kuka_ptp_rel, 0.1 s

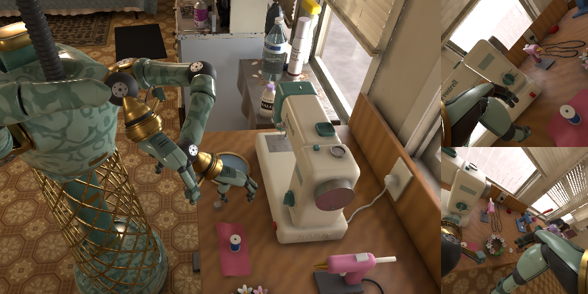R joints 143 6 61 75 114 69 -120, 454 -11 315, 0 0 -100, 100 0 0, 81, tips 13 -10 103, 18 89 104, 3 90 105. L joints 108 20 64 92 65 89 -63, 490 150 132, 10 10 -99, -71 -69 -14, 46, tips 13 -10 104, 20 -69 105, 6 -68 105. Torso joints 611. Camera 767 -274 808, -44 56 -70, 77 64 2

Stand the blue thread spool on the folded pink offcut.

L: PTP_REL {A1 0.07, A2 0.13, A3 -0.01, A4 0.13, A5 0.00, A6 0.00, A7 -0.03}
L: GRIP(46.1)
